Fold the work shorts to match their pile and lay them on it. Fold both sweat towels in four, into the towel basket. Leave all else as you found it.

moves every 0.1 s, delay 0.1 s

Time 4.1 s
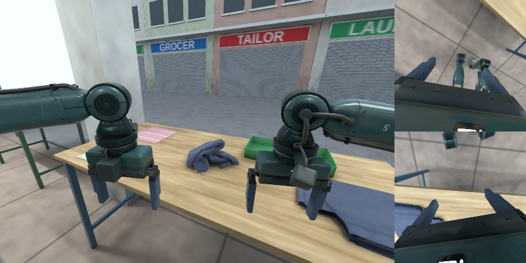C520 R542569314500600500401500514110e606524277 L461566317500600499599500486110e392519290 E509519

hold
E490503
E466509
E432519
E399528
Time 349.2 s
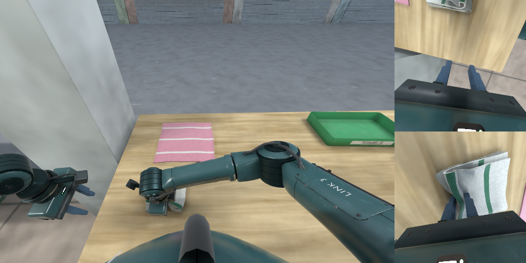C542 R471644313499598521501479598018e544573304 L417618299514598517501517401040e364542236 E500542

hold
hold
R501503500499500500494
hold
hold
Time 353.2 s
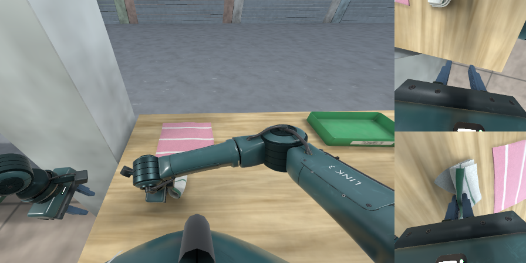C542 R471628320500594535500465594010e545564307 L417618299514598517501517401040e364542236 E500542

R502472513505500500500
R503470514506500500500
R505471513506499500500
R511472512505500500500
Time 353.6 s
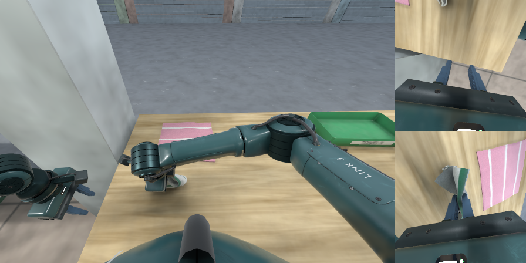C542 R472617325500592540500460592010e546557309 L417618299514598517501517401040e364542236 E500542

R516473511505500500500
R520476508504500500500
R524478507504500500500
R526480506504500500500
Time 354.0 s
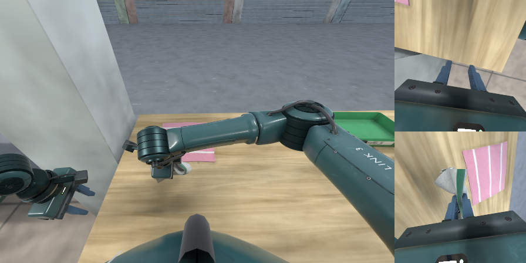C542 R478606329500589546500454589010e553551311 L418618299514598517501517401040e364542236 E500542

R527482506503500500500
R529486505503500500500
R531490504
R532494503502500499500
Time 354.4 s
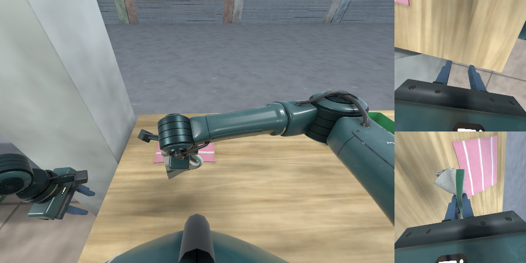C542 R490598332499587550500450587010e565546311 L418618299514598517501517401040e364542236 E500542

R532497503502500499500
R533498502502501500500
R533498502502501500500
R534498502502500500500
